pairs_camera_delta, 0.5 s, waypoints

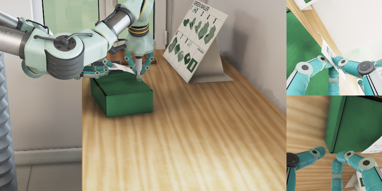R -11 -74 1432, 1 74 67, 3 -67 74, 16, tips 0 -25 148, 8 9 148, -5 10 148. L -118 -97 1550, 98 3 18, 9 -94 -33, 0, tips 0 7 146, 5 -4 146, -5 -4 146. Base. Camera 1355, 0 -94 -34

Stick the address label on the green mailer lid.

R: position x=+0 y=+0 z=+0 rotation rx=-0.1 ry=+0.0 rz=+0.0 grip=-2 thumb thumb_x=+0 thumb_y=+0 thumb_z=+0 index index_x=-2 index_y=-1 index_z=-1 middle middle_x=+2 middle_y=-1 middle_z=-1 | L: position x=-2 y=+26 z=+9 rotation rx=-0.1 ry=-0.2 rz=+0.5 grip=+10 thumb thumb_x=+0 thumb_y=-15 thumb_z=-9 index index_x=-19 index_y=+12 index_z=-15 middle middle_x=+19 middle_y=+11 middle_z=-14 | base forward=+0 left=+0 turn_left=+0.0
